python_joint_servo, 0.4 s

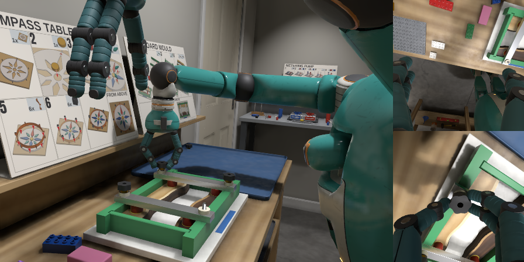R joints 97 43 -66 78 89 -96 -147, 552 -103 963, 0 0 -100, -92 -39 0, 23, tips 0 -19 145, 12 21 146, -12 20 146. L joints 117 80 -68 83 -71 115 -54, 470 337 1199, 0 0 -100, 0 -100 0, 126, tips 0 75 145, 12 -74 147, -12 -74 147. Torso joints 457. Base. Camera 298 702 1218, 19 -96 -19, -98 -20 5
right.servo_j([1.691, 0.744, -1.147, 1.361, 1.546, -1.668, -2.572])
right.gripper.move(0.023)
right.move_thumb(0.000, -0.019, 0.145)
right.move_index(0.012, 0.021, 0.146)
right.move_middle(-0.012, 0.020, 0.146)
left.servo_j([2.045, 1.388, -1.186, 1.456, -1.236, 2.011, -0.947])
left.gripper.move(0.126)
left.move_thumb(0.000, 0.075, 0.145)
left.move_index(0.012, -0.074, 0.147)
left.move_middle(-0.012, -0.074, 0.147)
torso.move(0.457)
base.move(0.000, 0.000, 0.000)

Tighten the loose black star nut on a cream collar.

right.servo_j([1.688, 0.743, -1.145, 1.360, 1.545, -1.668, -1.823])
right.gripper.move(0.008)
right.move_thumb(0.000, -0.009, 0.141)
right.move_index(0.012, 0.012, 0.144)
right.move_middle(-0.012, 0.011, 0.144)
left.servo_j([2.043, 1.388, -1.187, 1.455, -1.236, 2.010, -0.948])
